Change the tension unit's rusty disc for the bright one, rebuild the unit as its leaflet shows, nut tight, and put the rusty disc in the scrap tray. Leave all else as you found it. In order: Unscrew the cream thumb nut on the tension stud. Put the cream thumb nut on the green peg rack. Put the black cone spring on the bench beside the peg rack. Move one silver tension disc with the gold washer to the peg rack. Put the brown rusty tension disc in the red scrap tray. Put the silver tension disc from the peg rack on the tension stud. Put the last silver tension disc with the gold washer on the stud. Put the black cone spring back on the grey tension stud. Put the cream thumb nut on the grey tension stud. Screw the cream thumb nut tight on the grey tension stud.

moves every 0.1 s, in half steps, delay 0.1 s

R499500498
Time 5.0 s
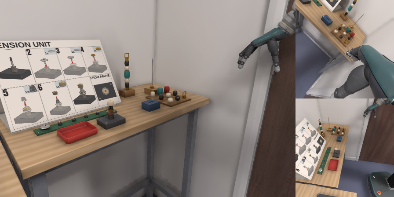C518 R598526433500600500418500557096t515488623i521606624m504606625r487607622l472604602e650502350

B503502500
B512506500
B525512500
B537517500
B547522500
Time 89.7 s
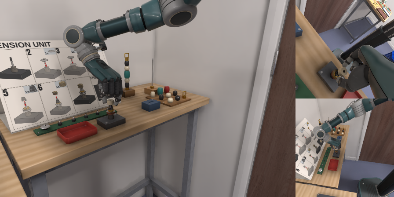C518 R468553411500600499589500454016t515525624i515568625m506544574r490540566l479539559e519479407

R501498498500566500500
R501500496500568500500
R501498498500568500500
R501498498500566500500
R501498498500566500500
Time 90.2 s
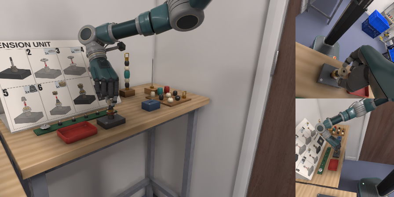C518 R468553411500600500554500416016t515525624i515568625m506544574r490540566l479539559e526482408

R501500498500566500500
R501498498500566500500
R501498498500566500500
R501500496500566500500
R501500496500568500500
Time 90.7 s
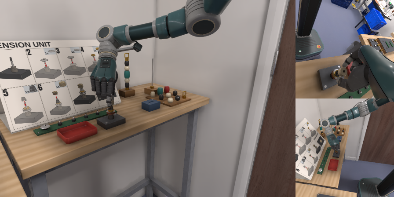C518 R468553411500600500494500400016t515525624i515568625m506544574r490540566l479539559e539486409

R501498498500568500500
R501498498500566500500
R501500496502566499500
R501500496502566499500
R501498498500568500500
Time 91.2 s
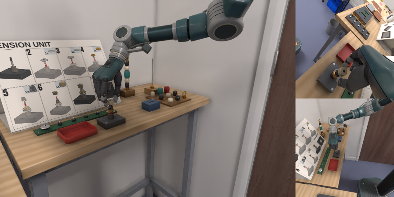C518 R468553411501600500440500420016t515525624i515568625m506544574r490540566l479539559e555488408

R499498498500568500500
R499500496500566500500
R499500496500566500500
R501500496500560500500
R501498496502554499500
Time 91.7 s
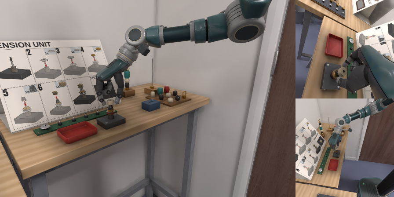C518 R468553411501600499406501466016t515525624i515568625m506544574r490540566l479539559e568489406

R501498498502550499500
R501500496500550500500
R499500496500550500500
R499500496500548500500
R499498496502546499500
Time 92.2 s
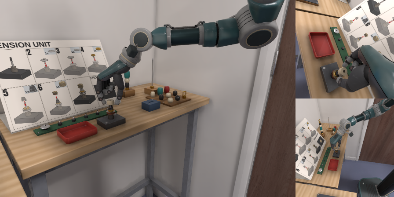C518 R468553411501600499401501510016t515525624i515568625m506544574r490540566l479539559e573494400

R501498498502546499500
R501498498502534499500
R501500498500518500500
hold
hold
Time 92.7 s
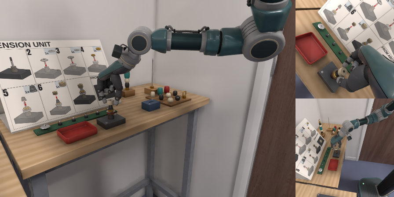C518 R468553411500600499409501541016t515525624i515568625m506544574r490540566l479539559e573501391

hold
R499498498
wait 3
Rt500505500i500495500
hold
Ri500495500
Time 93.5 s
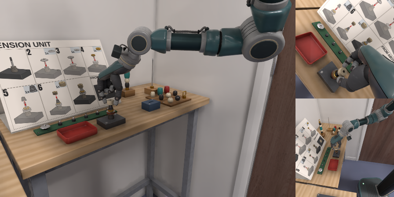C518 R468553411501600499409501541013t515527624i515566626m506544574r490540566l479539559e572501391

Ri500494500
Rt499500500i500498500
Rt500504499i500495498m500500499
Rt501509498i502491497m500500497r500500498l500500498
Rt501512497i502489496r500500497l501500497
Rm500500497
Rt501512497i502488497m500500497r500500497l501501497
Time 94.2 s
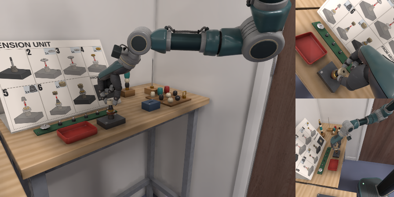C518 R468553411501600499409501541008t515530624i516562625m506544572r490540564l479539558e572501391

Rm500500497r500500497
Rm500500497l500500498
Rm500500497r500500497l500500498
hold
Rm500500497r500501497l500501498
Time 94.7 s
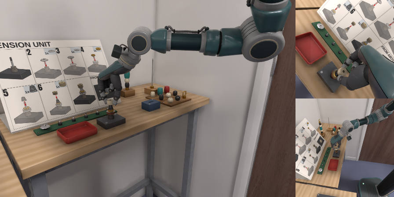C518 R468553411501600499409501541008t515530624i516562626m507544567r490540559l479540554e572501391

hold
Rm500500497l500501498
Rm500501498r499501499
hold
hold
Rm500500499r500501499l500501500
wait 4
R501498496500496500500
R501498496500482500500
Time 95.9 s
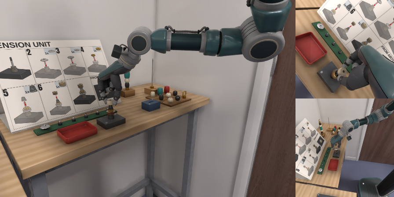C518 R468553411500600499409501541009t515530624i516562626m507545562r490542556l478542551e572501391

R501500496500466500500
R499500498500458500500
R499498498500456500500
R501498498500456500500
R501498498500456500500
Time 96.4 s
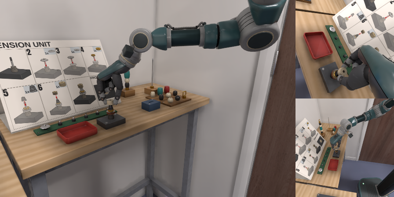C518 R468553411501600499401501512009t515530624i516562626m507545562r490542556l478542551e573494399

R501498498500456500500
R501500498500456500500
R501500498500456500500
R501498498498456501500
R501498498498454501500
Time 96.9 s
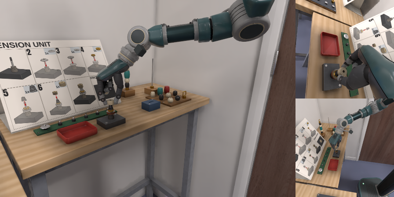C518 R468553411501600500403501474008t515530624i516562626m507545562r490542556l478542551e570488406

R501500498500448500500
R499500498501434502500
R499500498501422502500
R499498496500416500500
R501498498500416500500
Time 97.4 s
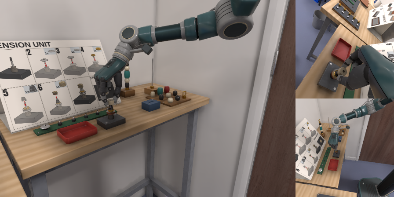C518 R468553411500600499431500428008t515531624i516562626m507545562r490542556l478542551e560487409

R501500498500416500500
R501500498500416500500
R501498496500414500500
R501498498500414500500
R501500498502414499500
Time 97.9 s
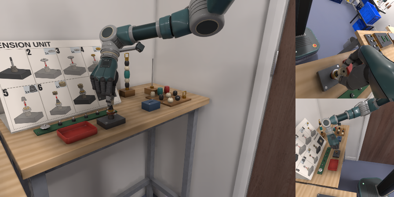C518 R468553411500600499497499400008t515530624i516562626m507545562r490542556l478542551e541485410

R501500498502412499500
R501498498502412499500
R501498498500414500500
R501500498501414502500
R501498498501414502500
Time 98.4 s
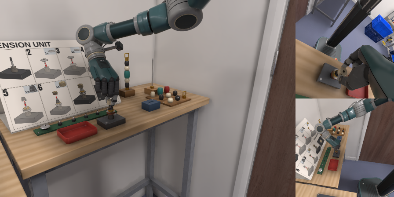C518 R468553411500600499566499425008t515531624i516562626m507545562r490542556l478542551e524482408

R499498498500424500500
R499498498502454499500
hold
R501500498500498500500
hold
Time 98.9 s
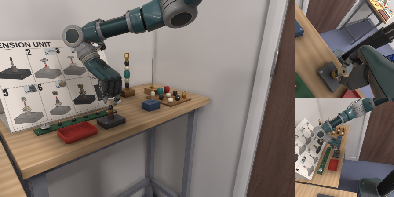C518 R468553411499600499591500460008t515531624i516563626m507545562r490542556l478542551e519480407

hold
R501498498500500500500
hold
R499498498
hold
R499496498e495490505
hold
R501496498
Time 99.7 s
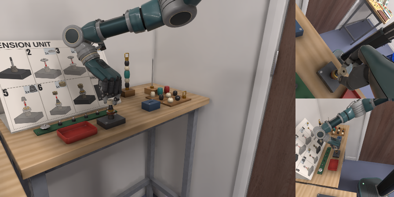C518 R468553411500600499591499460008t515531624i516563626m507545562r490542556l478542551e519479407

R501498498
hold
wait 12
R499500498
hold
hold
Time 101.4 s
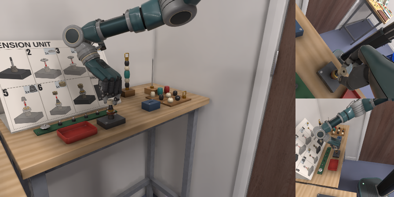C518 R468553411500600498591499460008t515531624i516563626m507545562r490542556l478542551e519479408

Rt501509498i501490497r500501500
Rt500503499i500496499
Rt500499500i500501500r500499500
Ri500501500r500499500
Rt500498500i500501500
Rt500497500i500502500
Rt500495500i500505500m500500501r500500501l500500501
Ri500505499m500499505r500500503l500498503
Rt501498500i500502499m500498507r500499503l501497504
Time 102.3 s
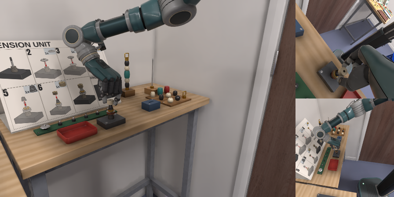C518 R468553411500600499591500460014t514527624i516567626m507545562r490542557l478542551e519479407

Rm500499508r500499507l500499504
Ri499499500m500500506l500500503
Rm500500505l500500503
Rm500500502r500500502
Rm499500502r500500502
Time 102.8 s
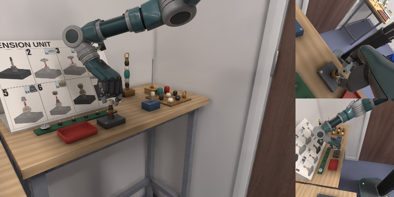C518 R468553411500600499591500460016t515525624i515569625m507543572r490541564l478540557e519479407

Rl500500502
hold
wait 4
R501498496500512500500
R501498496500536500500
R503498497500556500500
